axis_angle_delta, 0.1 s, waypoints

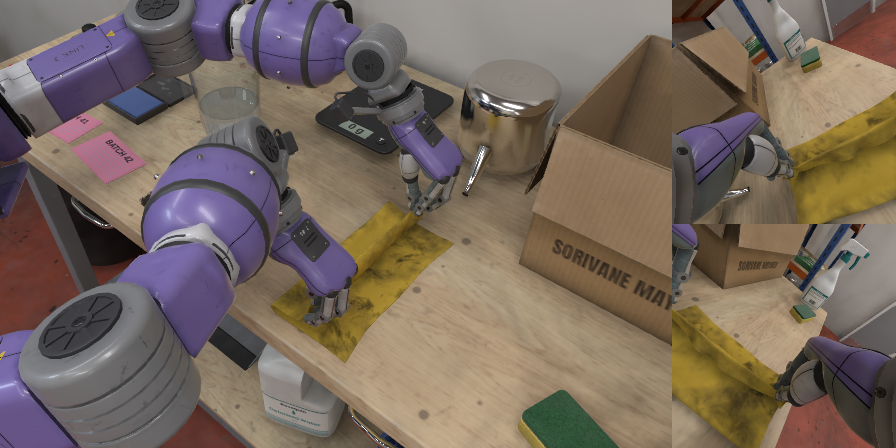R 531 27 956, -7 6 -100, 79 -60 -9, 0, tips 14 42 125, 22 50 126, 4 50 125, -12 47 122. L 681 188 958, -6 5 -100, -79 61 8, 0, tips 15 -40 126, 21 -50 125, 8 -49 127, -12 -47 122. Camera 515 -460 1572, 5 71 -70, 100 -8 -1

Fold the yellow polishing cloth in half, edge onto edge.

right position: 0.4 -0.4 -0.7; rotation: -0.92 -0.29 -0.25 0.1; thumb: 0.5 3.1 -1.5; index: -0.3 -1.9 -0.9; middle: 0.1 -0.8 -0.4; ring: 0.0 0.0 0.0
left position: 0.7 -0.4 -0.9; rotation: 0.32 -0.79 -0.53 0.1; thumb: 0.3 -3.6 -1.6; index: -0.3 1.9 -0.9; middle: -0.3 1.1 -0.6; ring: 0.0 0.0 0.0
